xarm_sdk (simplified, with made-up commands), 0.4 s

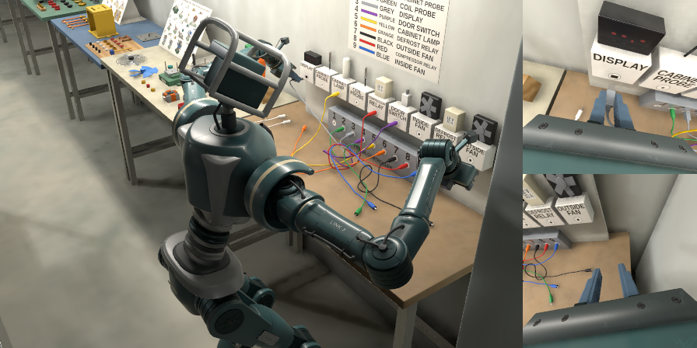R 476 -379 248, 69 15 -71, 22 -98 0, 30. L 611 545 197, 71 1 -71, 1 -100 -1, 15. Base. Camera -543 -1132 1021, 43 73 -53, 85 -52 -4
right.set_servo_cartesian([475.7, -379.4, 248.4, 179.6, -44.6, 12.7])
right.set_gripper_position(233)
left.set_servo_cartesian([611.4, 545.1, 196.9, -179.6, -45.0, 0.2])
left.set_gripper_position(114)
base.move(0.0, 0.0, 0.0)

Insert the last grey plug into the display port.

right.set_servo_cartesian([475.6, -379.3, 248.6, 179.6, -44.6, 12.7])
left.set_servo_cartesian([613.3, 545.3, 196.8, -179.5, -45.0, 0.2])
left.set_gripper_position(0)
